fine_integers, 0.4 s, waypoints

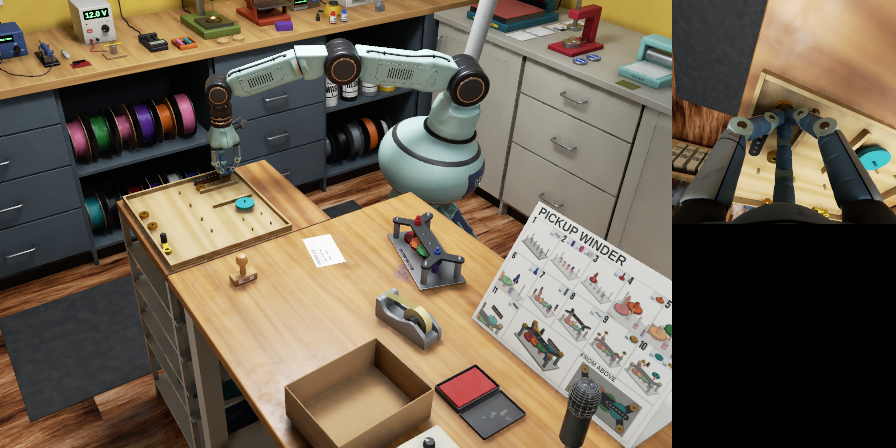R -592 -439 837, 0 0 -100, 82 -57 0, 0, tips 0 -7 147, 6 4 147, -6 4 147. Base. Camera 527 -1807 1824, -40 73 -56, 88 48 1
-59212,-43873,83681,27852,14522,-33,0,0,-650,14683,578,359,14688,-599,355,14678,0,0,0

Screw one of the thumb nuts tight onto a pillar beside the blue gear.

-59376,-43375,83282,27860,14517,-30,0,0,312,14215,-612,-340,13900,591,-347,13962,-13,15,0
